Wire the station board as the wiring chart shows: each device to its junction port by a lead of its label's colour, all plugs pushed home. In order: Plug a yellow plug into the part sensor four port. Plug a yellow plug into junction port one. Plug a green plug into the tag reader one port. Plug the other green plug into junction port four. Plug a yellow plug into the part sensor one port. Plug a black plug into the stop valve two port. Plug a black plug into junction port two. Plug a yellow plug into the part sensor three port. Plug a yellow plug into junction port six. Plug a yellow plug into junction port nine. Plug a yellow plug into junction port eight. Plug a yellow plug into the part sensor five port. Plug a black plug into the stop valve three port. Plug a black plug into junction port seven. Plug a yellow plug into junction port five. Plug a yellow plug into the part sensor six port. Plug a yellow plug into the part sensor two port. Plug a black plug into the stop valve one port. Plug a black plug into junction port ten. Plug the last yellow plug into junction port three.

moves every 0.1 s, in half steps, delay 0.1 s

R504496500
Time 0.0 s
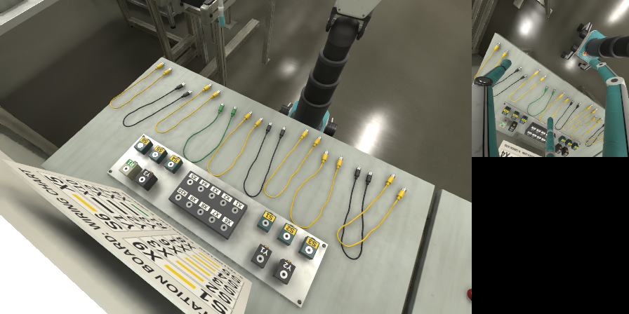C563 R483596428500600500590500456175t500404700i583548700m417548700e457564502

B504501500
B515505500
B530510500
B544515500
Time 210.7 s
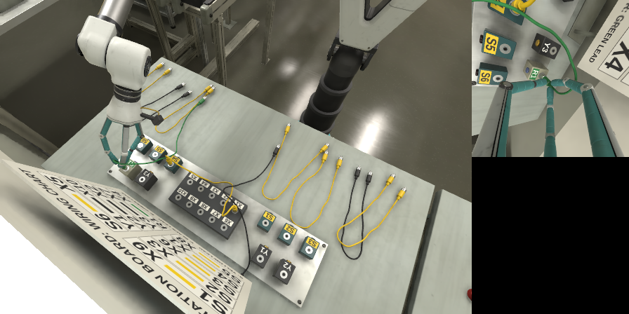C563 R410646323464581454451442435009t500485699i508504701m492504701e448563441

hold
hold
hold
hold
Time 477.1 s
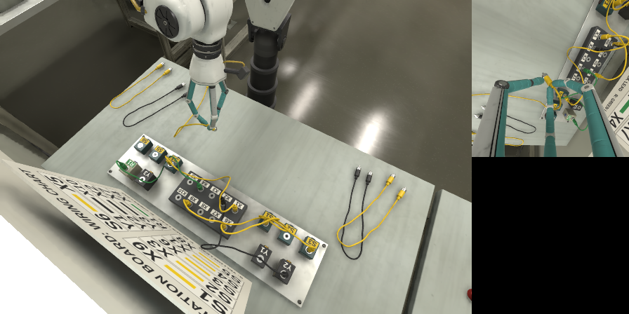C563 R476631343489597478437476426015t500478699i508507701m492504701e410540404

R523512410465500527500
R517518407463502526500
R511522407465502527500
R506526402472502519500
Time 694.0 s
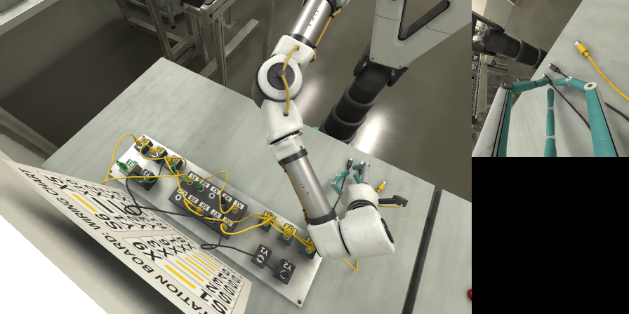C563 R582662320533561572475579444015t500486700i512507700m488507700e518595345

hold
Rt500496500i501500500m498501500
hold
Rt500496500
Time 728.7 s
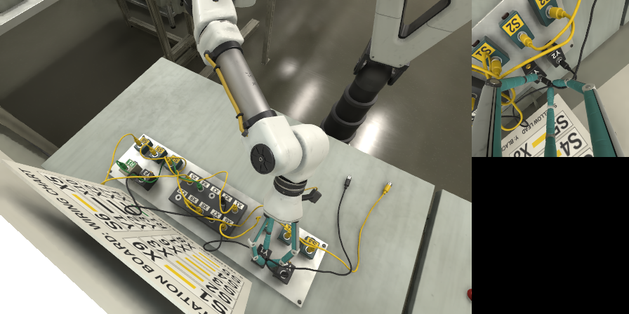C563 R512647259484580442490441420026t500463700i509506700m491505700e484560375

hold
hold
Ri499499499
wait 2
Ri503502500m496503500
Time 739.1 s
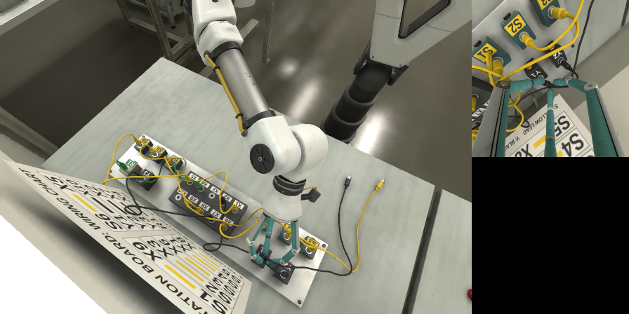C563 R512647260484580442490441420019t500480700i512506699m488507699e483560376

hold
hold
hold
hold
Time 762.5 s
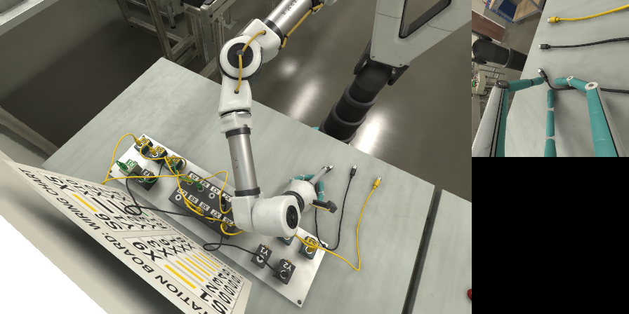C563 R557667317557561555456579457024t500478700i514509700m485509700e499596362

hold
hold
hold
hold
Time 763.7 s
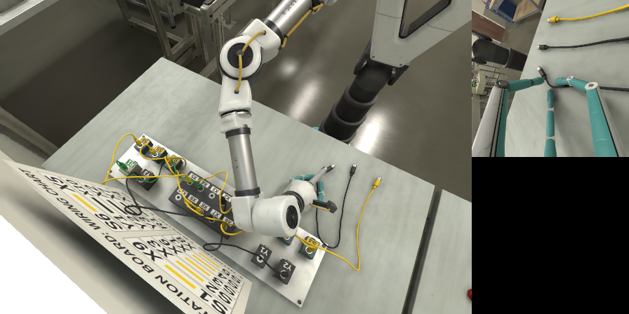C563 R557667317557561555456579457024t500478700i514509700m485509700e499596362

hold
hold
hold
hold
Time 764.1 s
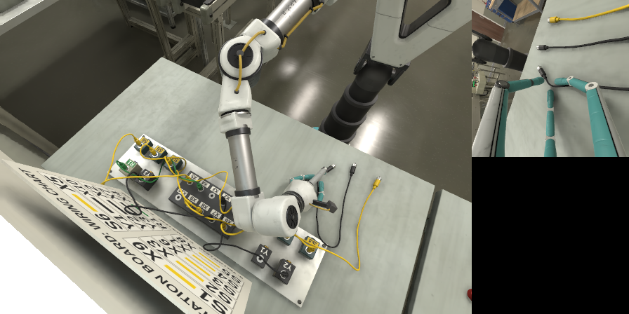C563 R557667317557561555456579457024t500478700i514509700m485509700e499596362

hold
hold
hold
hold
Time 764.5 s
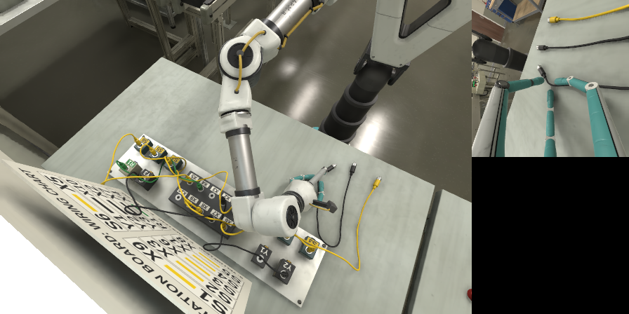C563 R557667317557561555456579457024t500478700i514509700m485509700e499596362

hold
hold
hold
hold
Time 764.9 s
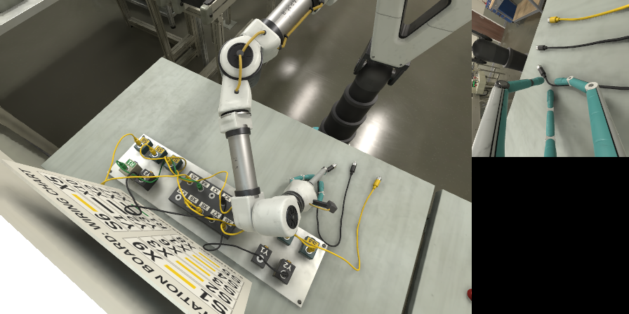C563 R557667317557561555456579457024t500478700i514509700m485509700e499596362

hold
hold
hold
hold
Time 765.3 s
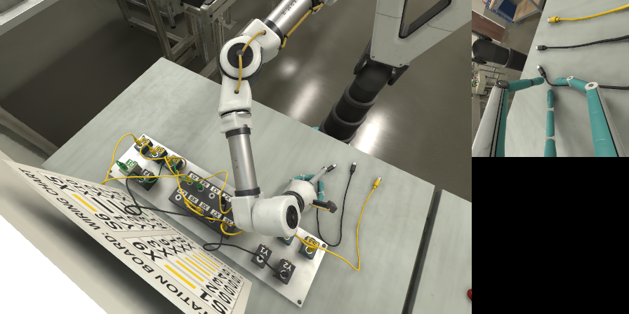C563 R557667317557561555456579457024t500478700i514509700m485509700e499596362

hold
hold
hold
hold
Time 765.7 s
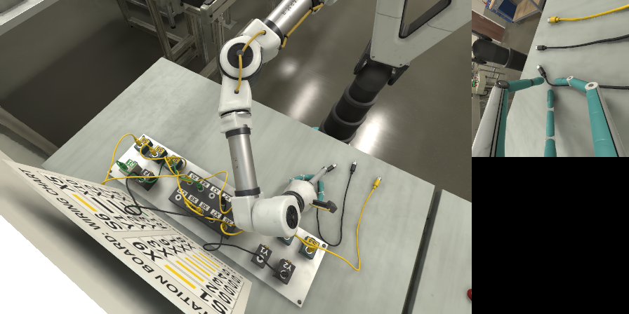C563 R557667317557561555456579457024t500478700i514509700m485509700e499596362

hold
R509498511500514502500i501500499m499500499e477496524
R514496520500530502500i503501499m497502499e454496554
R519492528500542500500
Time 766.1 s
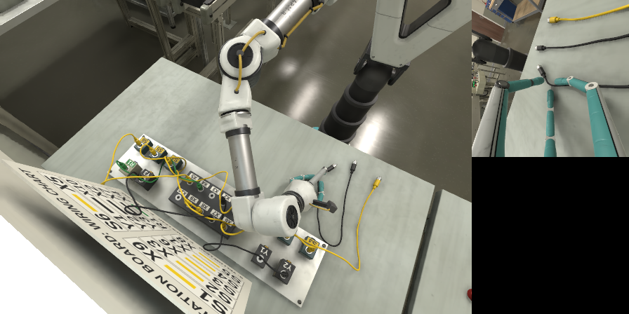C563 R558667317558561554455579458024t500478700i514509700m486508700e498596362

R521488530500546500500m499501500
R502498500500498500500i500499500m501499500
Ri499499500
Ri498499500m501499500
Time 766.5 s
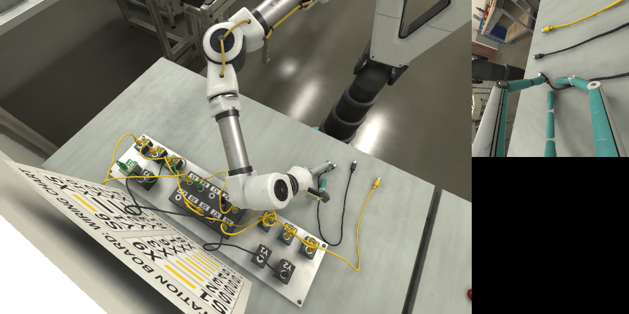C563 R560666321567562541447578468028t500478700i517509699m483510699e489595374

hold
Ri499500500
hold
hold
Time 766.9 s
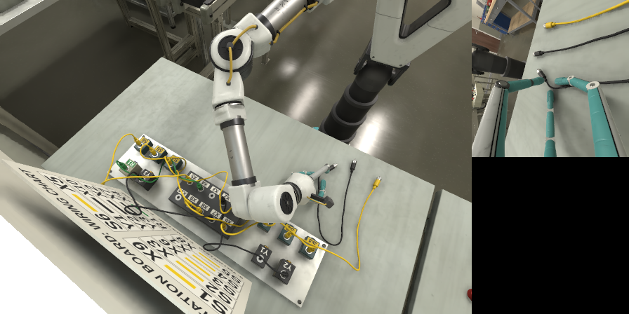C563 R559667319563562547450579463026t500478700i515508699m484509699e493595368

hold
hold
hold
R528496517
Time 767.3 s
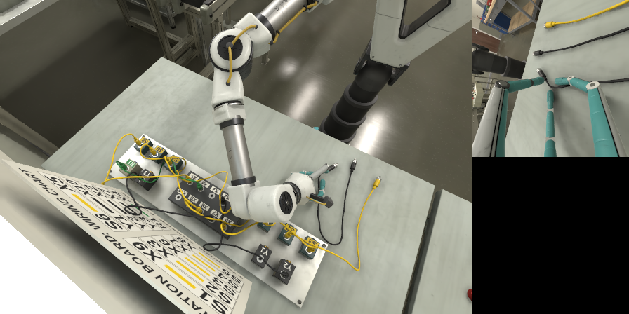C563 R559667319563562547450579463026t500478700i515509699m484509699e493595368

R551496533
R556498538
R541502528
R523504514
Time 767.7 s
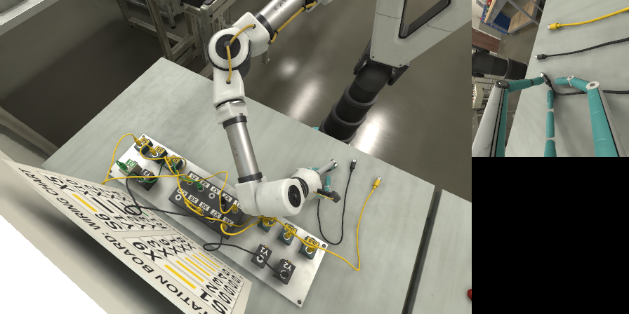C563 R565666323562562547450578463026t500478700i515509699m484509699e492596370

hold
hold
hold
Ri501501501m501501501
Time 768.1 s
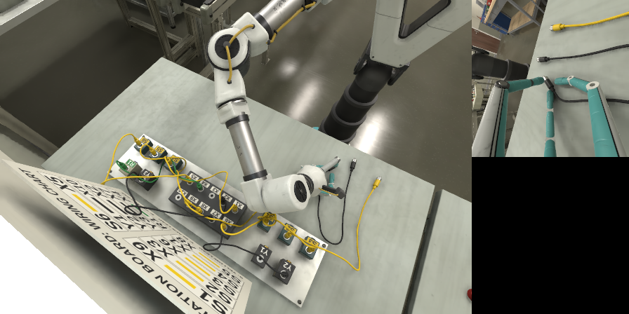C563 R567667325563562547450578463025t500478700i515508699m484508699e492597371

Ri501502501m501502501
hold
R502500500i501503501m500503500
Rm500504500
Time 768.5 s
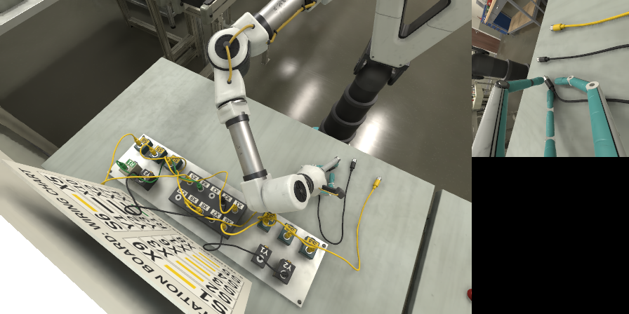C563 R567667325563562547450579463025t500478700i515508700m485508700e492597371

hold
hold
hold
hold
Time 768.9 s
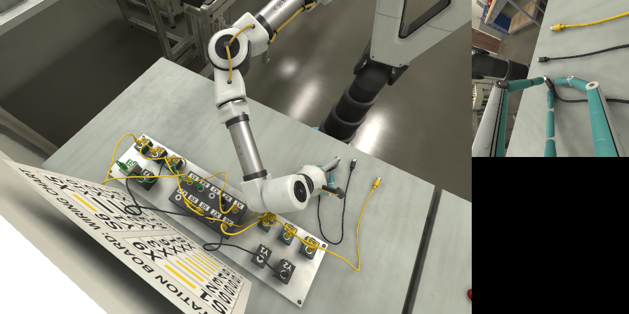C563 R567667325563562547450579463025t500478700i515508700m485509699e492597371

hold
R494504497
R481506492
R459506484
R436506477
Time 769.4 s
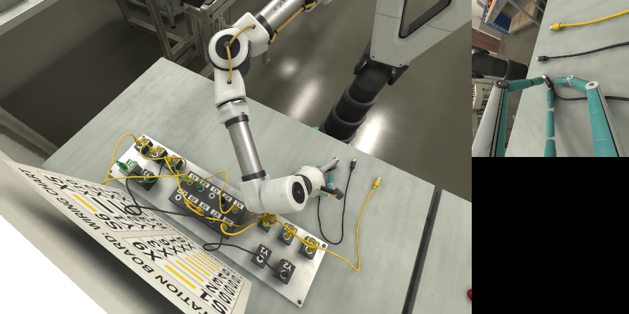C563 R566667324563562547451579463024t500478700i515507700m486507699e492597370

R416504473i500504500m497503501e501488492
R405504470i499507500m495505502
R401504470i500508500m493507503
R405502470i502509500m494510502
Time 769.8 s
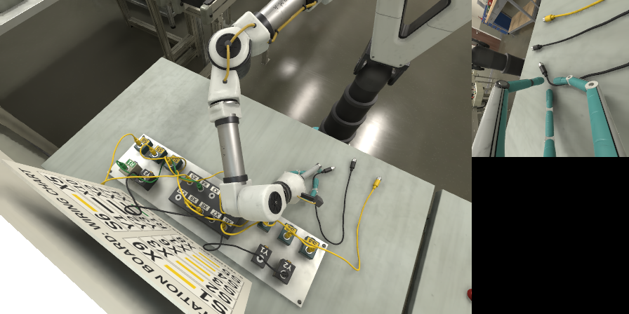C563 R550668319563561547451579463023t500478700i514506699m485506699e493595369

R418502474i503510501m495511502
R434500479i504510502
R465490484
R493478489
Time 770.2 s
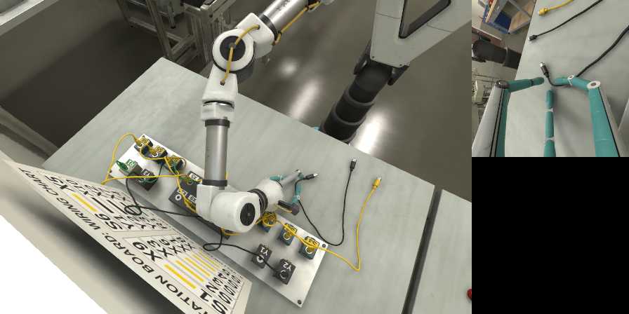C563 R539667315563561547451579463026t500478700i516508699m483508699e494595366

R507478495
R508484499i498495500m504496499
hold
Ri497494500
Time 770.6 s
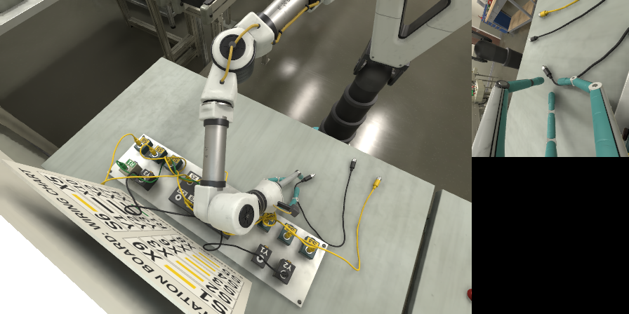C563 R539665314563562547450579463029t500478700i517512700m483512700e494593365

Ri499499500m501499500
hold
hold
hold
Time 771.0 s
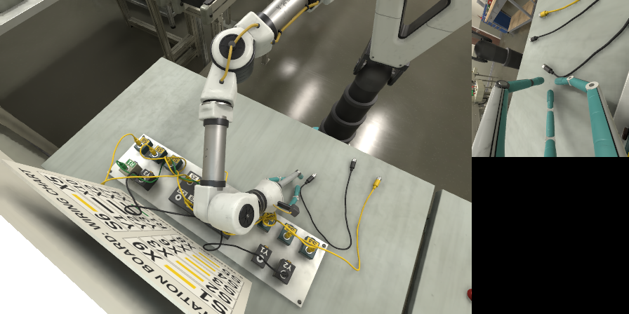C563 R538664314563562547450579463025t500478700i515508700m485509700e494593365

hold
hold
hold
R538474500500490500500
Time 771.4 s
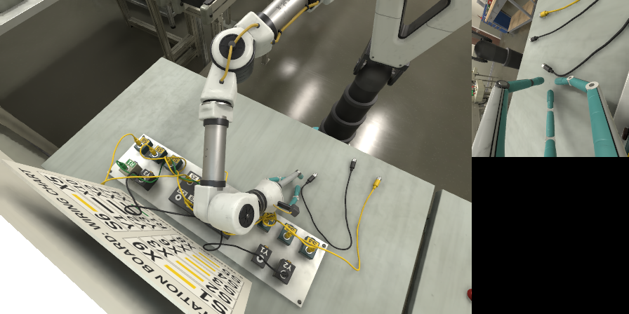C563 R539664314563562547450579463025t500478700i515508700m485509700e494593365

R577450498500478500500
R613444499500468500500
R626458505500464500500
R629478513500462500500
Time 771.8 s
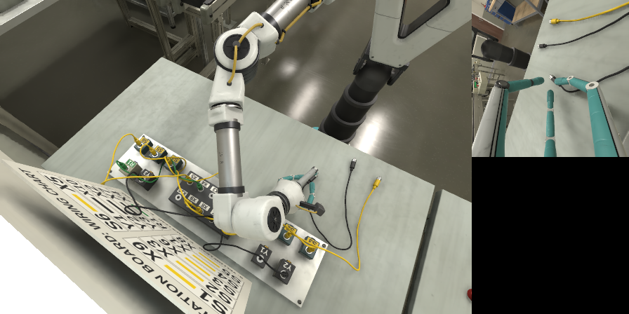C563 R550658314556562555455579457025t500478700i515508700m485509700e497591361

R631490519500460500500
R630502523500462500500
R628510527500462500500e572508443
R612518525500468500500
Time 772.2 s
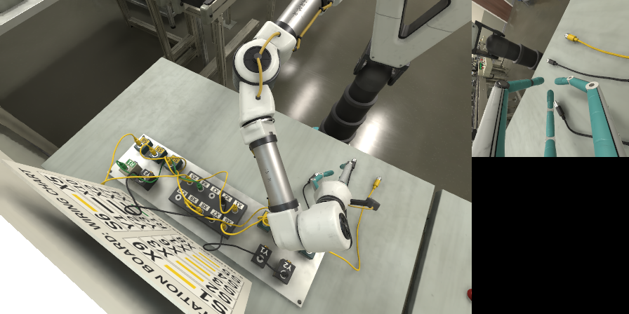C563 R571657318542562566466579448025t500478700i515508700m485509700e507591352

R590520523500474500500
R564518519500484498500
R543516516500490498500
R525510511
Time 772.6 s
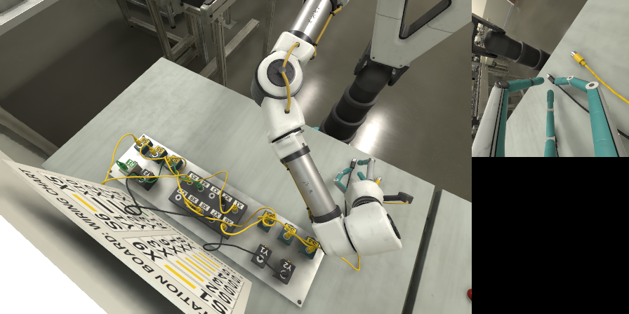C563 R585660322532562572475579444025t500478700i515508700m485509700e517593345

R516508506
hold
hold
hold
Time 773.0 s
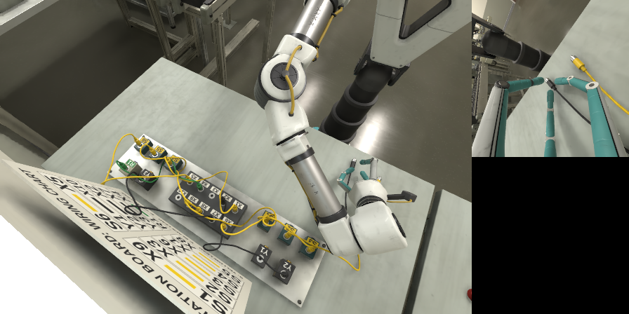C563 R587662322532561572476579444025t500478700i515508700m485509700e519594344

hold
hold
hold
hold
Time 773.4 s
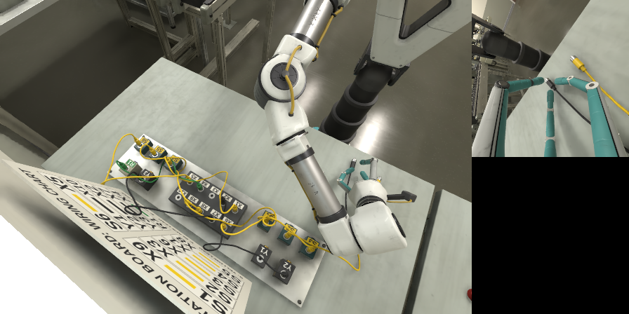C563 R587662322532561572476579444025t500478700i515508700m485509700e519594344

hold
hold
hold
hold
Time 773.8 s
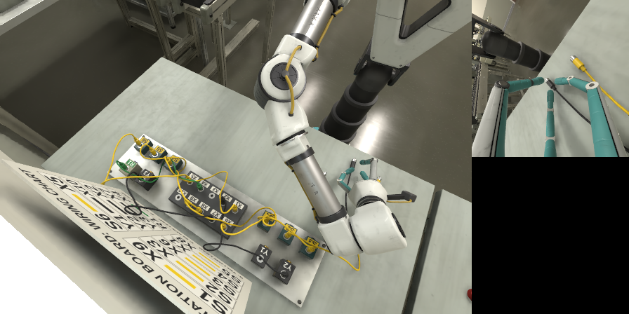C563 R587662322532561572476579444025t500478700i515508700m485509700e519594344

hold
hold
hold
hold
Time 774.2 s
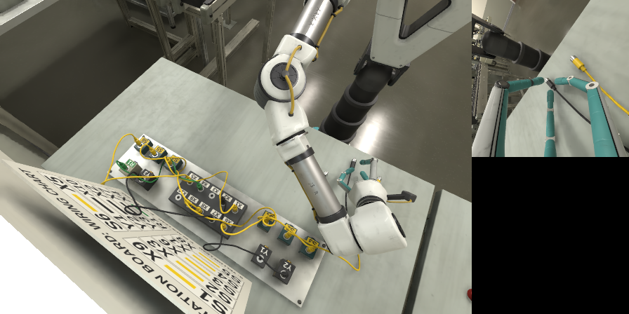C563 R587662322532561572476579444025t500478700i515508700m485509700e519594344

hold
hold
hold
R499506512500502502500
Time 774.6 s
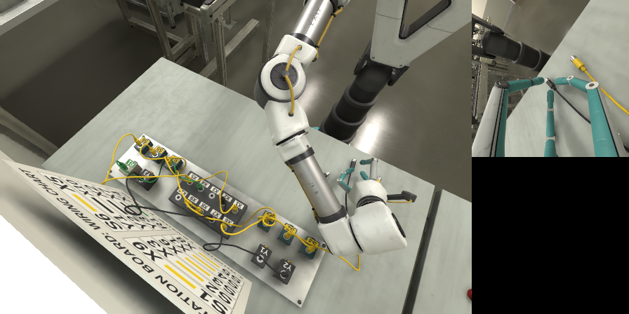C563 R587662322532561572476579444025t500478700i515508700m485509700e519594344

R494516521500504502500
R492522523
R492522517
R497518508
